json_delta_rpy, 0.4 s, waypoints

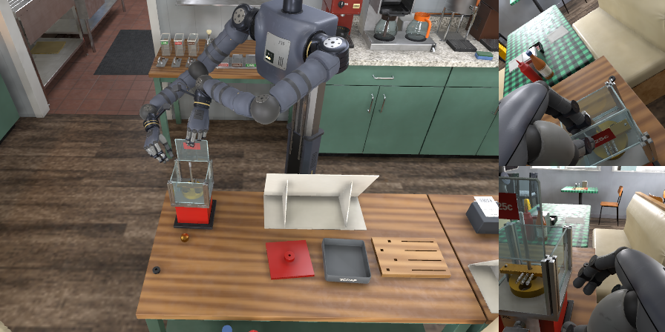R 561 -157 999, -18 65 -74, 79 54 28, 41, tips 15 19 124, 24 75 125, 6 75 125, -10 40 66, -21 39 60. L 513 -40 1118, 15 -10 -98, -70 -71 -3, 0, tips 16 -41 124, 24 -54 125, 7 -54 125, -10 -43 56, -22 -41 51. Base. Camera 1126 972 2000, -51 -56 -65, -75 66 1

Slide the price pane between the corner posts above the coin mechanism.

{"right": {"position": {"x": -0.1, "y": 0.1, "z": 0.0}, "thumb": {"thumb_x": 0.1, "thumb_y": -0.5, "thumb_z": 0.0}, "index": {"index_x": 0.0, "index_y": 0.5, "index_z": 0.0}, "middle": {"middle_x": -0.1, "middle_y": 0.6, "middle_z": 0.0}, "ring": {"ring_x": 0.0, "ring_y": -0.1, "ring_z": 0.0}, "little": {"little_x": 0.1, "little_y": -0.1, "little_z": 0.0}}, "left": {"position": {"x": -2.0, "y": -1.1, "z": -6.5}, "rotation": {"roll": -0.4, "pitch": -0.6, "yaw": 0.0}, "thumb": {"thumb_x": 2.8, "thumb_y": -20.0, "thumb_z": -8.2}, "index": {"index_x": -2.2, "index_y": 10.1, "index_z": -4.0}, "middle": {"middle_x": -1.5, "middle_y": 10.2, "middle_z": -4.9}, "ring": {"ring_x": -0.1, "ring_y": -0.3, "ring_z": -0.2}, "little": {"little_x": 0.7, "little_y": 0.8, "little_z": 0.5}}, "base": {"forward": 0.0, "left": 0.2, "turn_left": 0.0}}
